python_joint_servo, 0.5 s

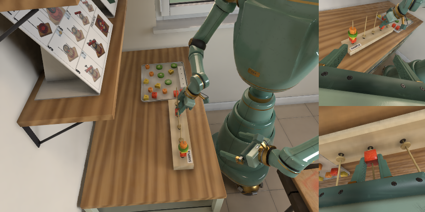R joints 23 23 -50 97 37 -109 -59, 436 -195 839, 37 -28 -88, 61 79 0, 27. L joints 32 33 -28 76 128 -89 -55, 486 162 972, 5 -89 -45, -100 -5 0, 110. Torso joints 430. Camera 986 400 1719, -41 -56 -72, -77 64 -6
right.servo_j([0.397, 0.405, -0.879, 1.699, 0.643, -1.910, -1.026])
right.gripper.move(0.027)
left.servo_j([0.558, 0.578, -0.492, 1.322, 2.241, -1.551, -0.967])
left.gripper.move(0.110)
torso.move(0.430)

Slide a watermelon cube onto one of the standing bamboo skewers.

right.servo_j([0.396, 0.410, -0.879, 1.701, 0.643, -1.907, -1.027])
right.gripper.move(0.040)
